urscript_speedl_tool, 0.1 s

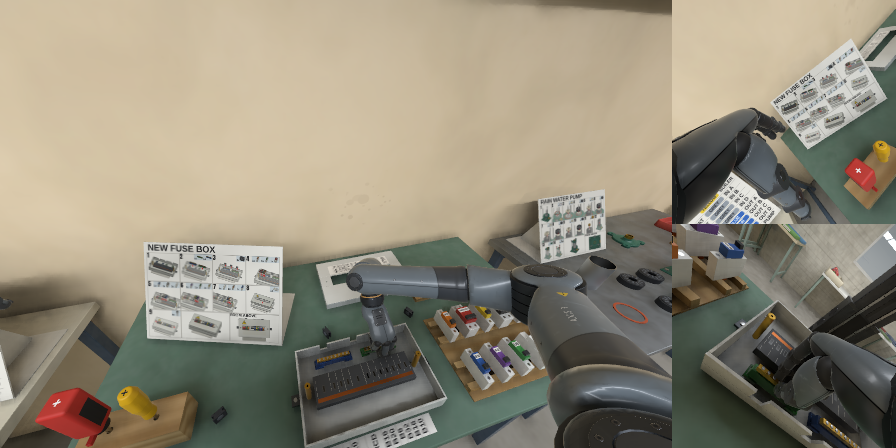R 127 649 338, -4 100 1, 29 2 -96, 1, tips 16 38 123, 24 56 124, 6 55 124, -14 42 57. L -545 303 165, 0 100 0, -1 0 -100, 96, tips 17 13 122, 29 -106 123, 6 -107 125, -18 -107 121. Base. Head -14 34. Camera 1526, 0 56 83, 100 0 0

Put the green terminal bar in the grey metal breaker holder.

speedl(in_tool([0.000, 0.000, 0.000, 0.00, 0.00, 0.00]), a=5) # right
rq_move(255) # right
set_thumb([0.000, 0.000, 0.000]) # right
set_index([0.000, 0.000, 0.000]) # right
set_middle([0.000, 0.000, 0.000]) # right
set_ring([0.000, 0.000, 0.000]) # right
speedl(in_tool([0.000, 0.000, 0.000, 0.00, 0.00, 0.00]), a=5) # left
rq_move(0) # left
set_thumb([0.000, 0.000, 0.000]) # left
set_index([0.000, 0.000, 0.000]) # left
set_middle([0.000, 0.000, 0.000]) # left
set_ring([0.000, 0.000, 0.000]) # left
set_base([0.000, 0.000, 0.00])
set_head([0.00, 0.00])
